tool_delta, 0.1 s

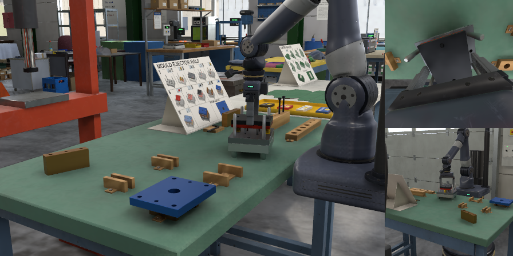R 189 286 1326, 0 100 0, 27 0 96, 107. Base. Camera 1252, 0 23 97, 100 1 0

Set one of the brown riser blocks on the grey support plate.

R499500488
